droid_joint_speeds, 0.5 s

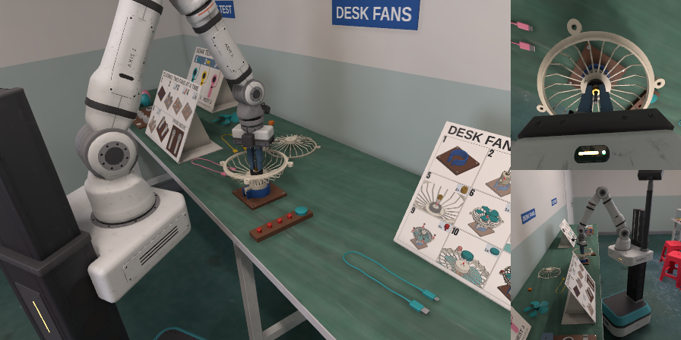R joints 27 24 131 0 26 147, 406 -173 102, -1 1 -100, 10 -99 -1, 12. Torso joints 523. Base. Camera -437 -687 603, 75 46 -46, 47 -87 -11

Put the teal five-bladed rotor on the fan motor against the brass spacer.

[0.00, 0.00, 0.00, 0.00, 0.00, 0.00, 0.74, 0.000, 0.000, 0.000, 0.000]
